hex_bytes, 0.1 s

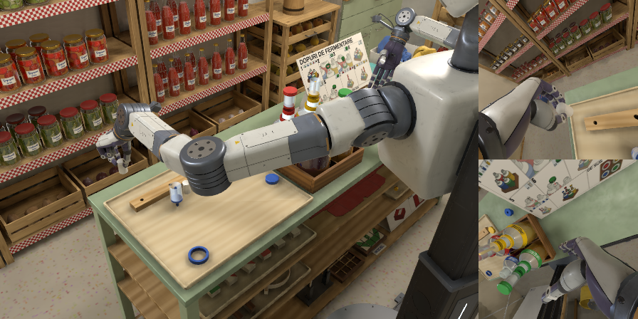R 489 693 1407, -48 33 -81, -1 92 39, 96, tips 15 -12 123, 21 106 124, 4 106 125, -13 107 122, -28 104 102. L -350 778 1014, -1 100 0, 85 0 -52, 17, tips 14 -27 124, 25 -60 126, 6 -58 125, -10 -43 56, -22 -42 51. Base. Camera 963, 0 61 80, 100 0 0

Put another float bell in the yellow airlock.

8008008008008008000008008008008008008008008008008008008008008008008CD85979B7F880187EFB2800800800800800800800800800800800800800800800800800800
